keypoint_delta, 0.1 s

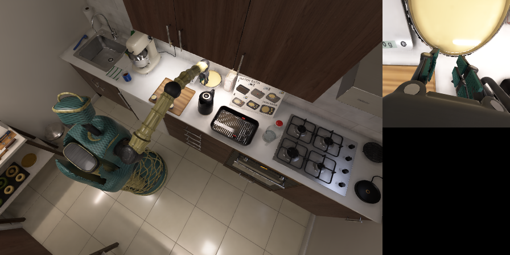R 72 1420 1093, 0 100 0, 70 0 -71, 42. Base. Camera 1544, -3 92 40, 100 3 0

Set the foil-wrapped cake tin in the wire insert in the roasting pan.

R498514503524500479482500522 B500500500
